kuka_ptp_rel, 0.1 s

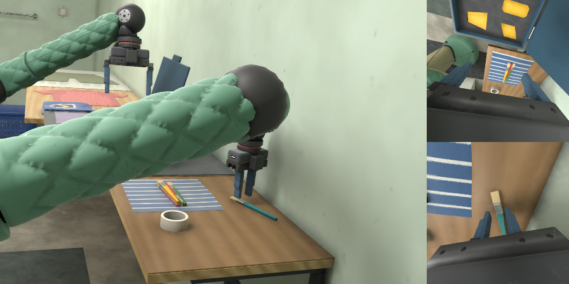R joints 110 1 -113 71 -63 75 136, 849 230 34, 0 0 -100, 96 28 0, 31. L joints 93 78 -61 109 112 -114 -56, 597 536 252, -2 -21 -98, 100 -9 0, 110. Torso joints 480. Camera 215 -846 476, 43 87 -24, 90 -41 11

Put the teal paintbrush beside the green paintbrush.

R: PTP_REL {A1 -0.04, A2 0.00, A3 -0.03, A4 0.04, A5 -0.04, A6 -0.07, A7 0.03}
R: GRIP(29.2)
